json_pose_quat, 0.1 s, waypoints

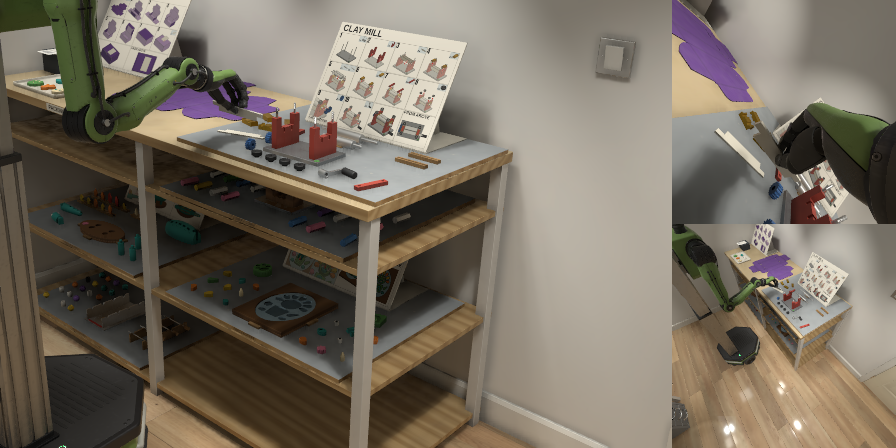R 525 -202 104, 50 -23 -83, 86 25 45, 0, tips 15 40 124, 21 54 125, 5 55 126, -12 49 121. Base. Camera -1046 -1622 652, 76 53 -38, 58 -81 3
{"arm": {"position": [0.525, -0.202, 0.104], "rotation": [0.279, 0.608, 0.739, 0.075], "gripper": 0.000, "thumb": [0.015, 0.040, 0.124], "index": [0.021, 0.054, 0.125], "middle": [0.005, 0.055, 0.126], "ring": [-0.012, 0.049, 0.121]}, "base": [0.000, 0.000, 0.000]}

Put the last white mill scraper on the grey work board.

{"arm": {"position": [0.518, -0.168, 0.072], "rotation": [0.277, 0.607, 0.741, 0.081], "thumb": [0.016, 0.049, 0.121], "index": [0.020, 0.048, 0.122], "middle": [0.004, 0.052, 0.124], "ring": [-0.013, 0.050, 0.122]}}
